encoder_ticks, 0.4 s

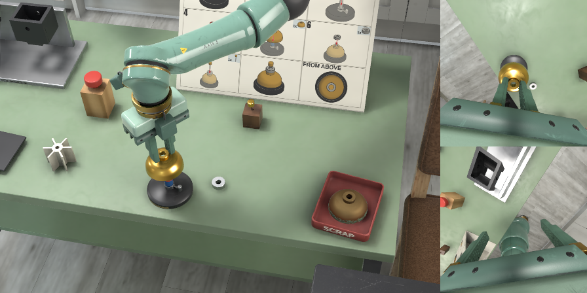R joints 108 25 -114 97 -104 83 -136, 469 -105 254, 0 0 -100, 0 -100 0, 110. L joints 51 37 -30 56 83 -112 131, 546 436 121, 0 0 -100, -100 -8 0, 23. Torso joints 380. Base. Camera 852 1260 1114, -30 -58 -75, -85 52 -6
3278,2329,749,3155,864,2997,504,110,2633,2464,1704,2685,2989,771,3543,23,380,0,0,2048

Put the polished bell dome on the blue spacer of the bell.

3278,2330,749,3156,864,2997,505,110,2619,2455,1701,2657,2960,820,3506,18,380,0,0,2048
